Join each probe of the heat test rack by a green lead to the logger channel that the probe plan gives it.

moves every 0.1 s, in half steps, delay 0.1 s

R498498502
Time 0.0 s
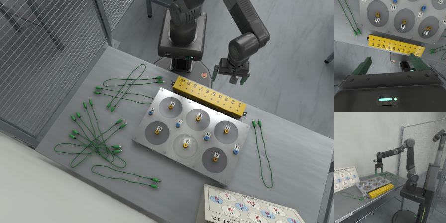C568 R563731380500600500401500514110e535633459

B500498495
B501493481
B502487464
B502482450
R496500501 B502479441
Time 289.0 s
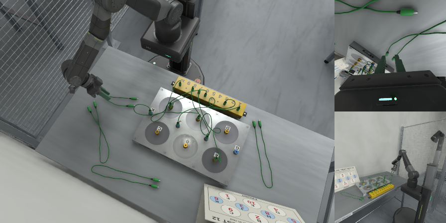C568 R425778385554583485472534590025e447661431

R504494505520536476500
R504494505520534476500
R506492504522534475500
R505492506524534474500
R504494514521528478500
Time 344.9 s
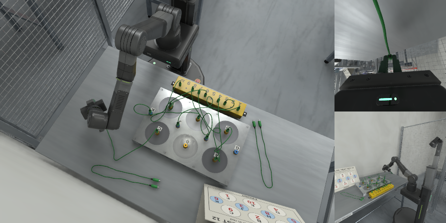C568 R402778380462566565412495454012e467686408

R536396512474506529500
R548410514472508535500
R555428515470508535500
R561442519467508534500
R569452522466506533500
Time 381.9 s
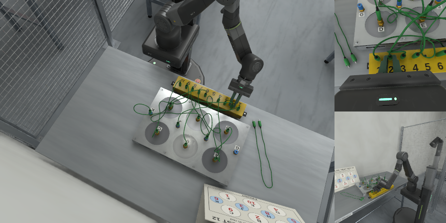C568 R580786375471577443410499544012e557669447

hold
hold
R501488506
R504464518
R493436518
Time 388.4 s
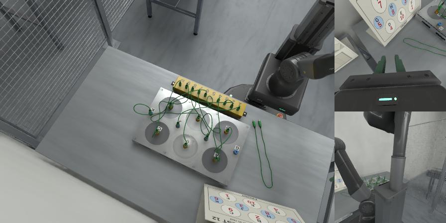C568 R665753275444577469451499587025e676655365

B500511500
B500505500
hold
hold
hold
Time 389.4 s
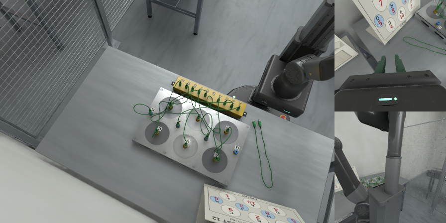C568 R665752278443577471451496587025e679653366

R439492573537480510500
R446496566538476507500
R448500560540476506500
R448502560539476504500
R450502560540476502500
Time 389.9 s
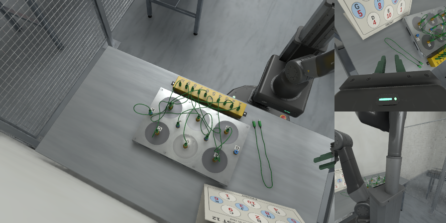C568 R649750297442580486436466569025e671648377

R451502561539478500500
R450506560540478497500
R451510561542478496500
R452512559541480495500
R452514559540480491500
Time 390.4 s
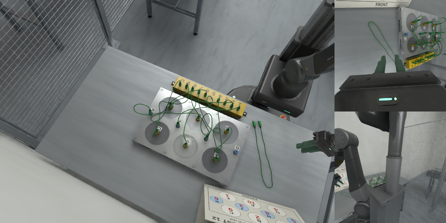C568 R635752313445583505423447536025e666646382

R454518560541480488500
R458520558542482486500
R460524553541484484500
R461528550540486482500
R467534548539486478500
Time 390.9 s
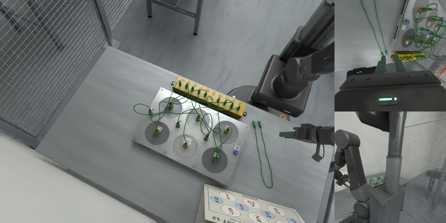C568 R623758329453583528413451500025e662647379

R471538544538486477500
R474540540538486477500
R477544537537488475500
R480554533536492473500
R482562532537494475500
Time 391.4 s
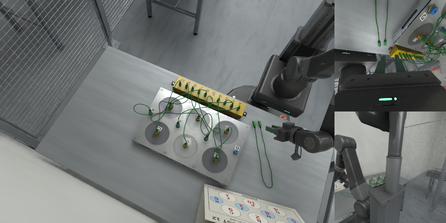C568 R615769341466578552406477474025e656652365

R487562525531496482500
R492556517522500490500
R496542511515502495500
R499528507510500498500
R500516504504500500500
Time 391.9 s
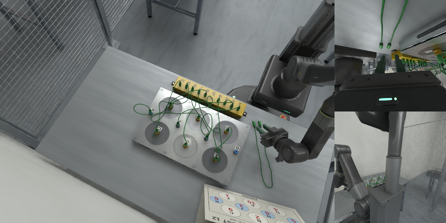C568 R612784347477566571405500469025e648665343

R501508502503500501500
R501504502
hold
hold
hold
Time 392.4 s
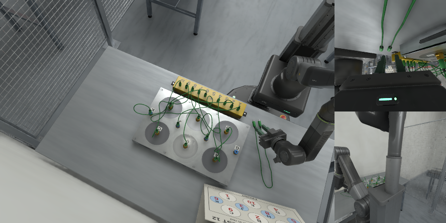C568 R612787347477564573405500469025e648668340

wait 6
R503500501
hold
hold
hold
R499502507
R497504512
R494510520
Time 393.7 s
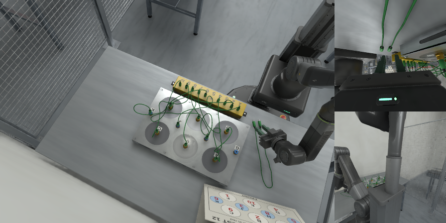C568 R612788347477564573405500469025e648668340

R492514526
R492518526
R494520525
R496522521
R497524517498498501500
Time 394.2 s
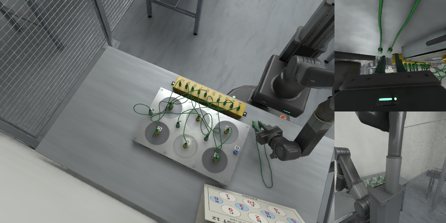C568 R610792353477564573405500469025e645670339

R498518510
R500510504500500500500
R501508502
hold
R501502502
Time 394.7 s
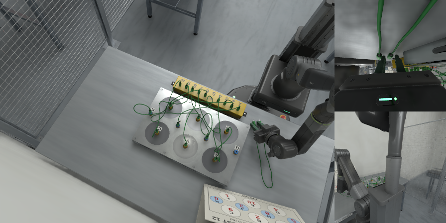C568 R610797355476564573405500469025e644672336

R501500502500500500475
hold
hold
R499500503
hold
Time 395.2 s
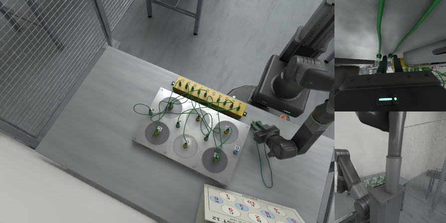C568 R610797355476564573405500469013e644673335

hold
R501498502
R500494500
R502486499
R504474494
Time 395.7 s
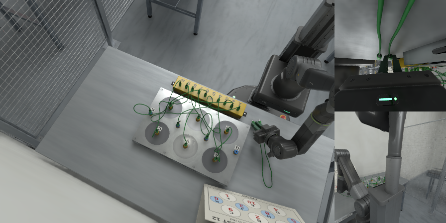C568 R610796355476564573405500469012e644672336

R505462491
R503460492
R503466492
R502480495
hold
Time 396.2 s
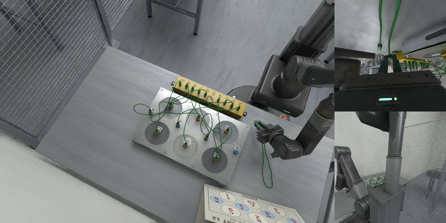C568 R610788353476564573405500469012e646667342

hold
R497474503489502500500
R494448507480504500500
R489436514472510495500
R481434515465516491500
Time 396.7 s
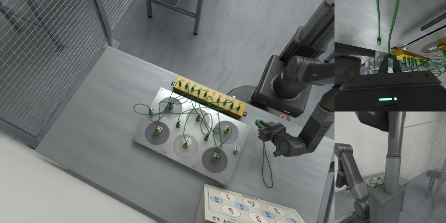C568 R610781353477569568405498470012e647660351

R480440518463518486500
R482448519464516483500
R480456518462516484500
R478458519460516485500
R476460524461516487500
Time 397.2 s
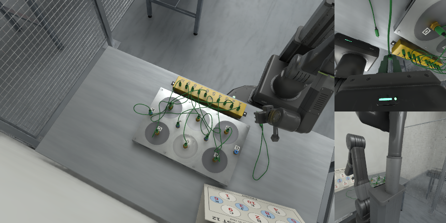C568 R604765358499593538401504487012e649646388

R473460527461516491500
R467462530460516494500
R465464533460516498500
R461470539461518500500
R456472544462518504500
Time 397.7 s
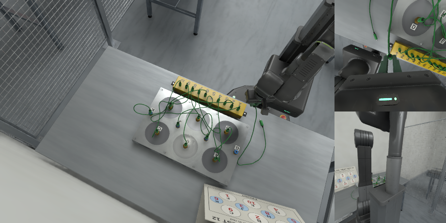C568 R596755365508600503400508499012e656643404

R452476550464520507500
R449482553466522511500
R446488559467522515500
R443492563469522518500
R438498567470522522500
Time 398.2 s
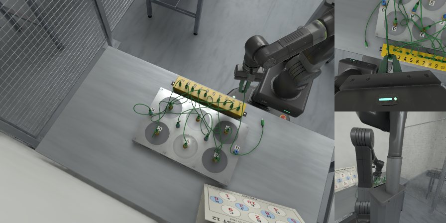C568 R582750380497594467401503516012e662643408

R435506571473522523500
R433524570477522521500
R434542562480518520500
R447570539482512513500
R464594512484506503500
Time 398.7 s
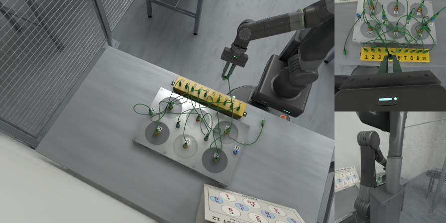C568 R563756400469579446408489538012e641645411

R480608489490500491500
R493604475494494483500
R497572460496490486500
R495538450499486492500
R495514459501488497500
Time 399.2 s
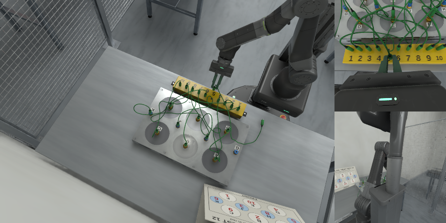C568 R558780396477576439407500536012e616653415

R496502471500492500500
R499498483499494503500
R498500490
hold
R501498497
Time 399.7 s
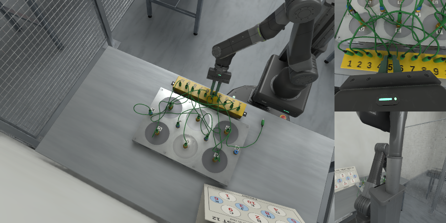C568 R557782388482576438404500529012e612655412

hold
hold
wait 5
R503500497
hold
hold
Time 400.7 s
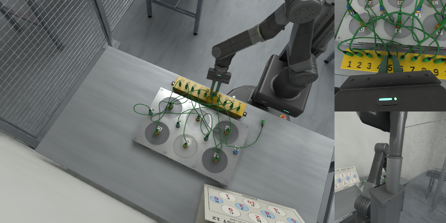C568 R557782388482576438404500529012e612655412

hold
R503486503
R504476509
R503478516
R500488520499500498500
R501500522
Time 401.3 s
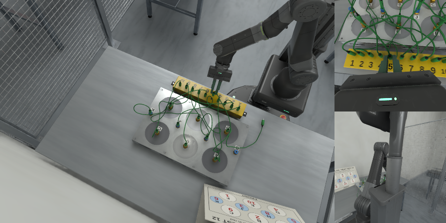C568 R557778390482576438404500529012e615653412

R501512522
R502518514
R502520505
R502516495
R499508487
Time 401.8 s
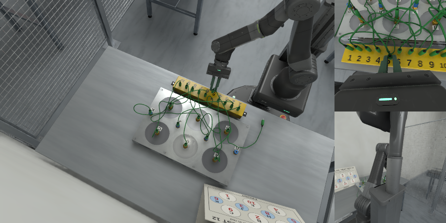C568 R557782394483576437404501529012e611655415

R496502482
R496500477
R497500473
R496498471
R494498468
